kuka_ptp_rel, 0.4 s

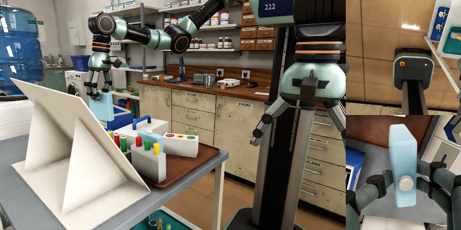R joints 32 32 67 25 -95 -28, 571 -502 1050, 9 -6 -99, 96 27 8, 20, tips 0 -18 145, 12 19 146, -12 19 146. L joints 42 -12 57 -9 -100 96, 619 130 1038, 0 0 -100, 0 -100 0, 126, tips 0 75 145, 12 -74 147, -12 -74 147. Torso joints 915. Base. Camera 1034 164 1201, -77 -57 -28, -60 80 0

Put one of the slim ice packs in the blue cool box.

R: PTP_REL {A1 -10.23, A2 12.52, A3 8.96, A4 17.40, A5 -1.07, A6 -23.92}
R: GRIP(5.6)
L: PTP_REL {A1 0.13, A2 0.09, A3 -0.28, A4 0.12, A5 0.13, A6 0.00}
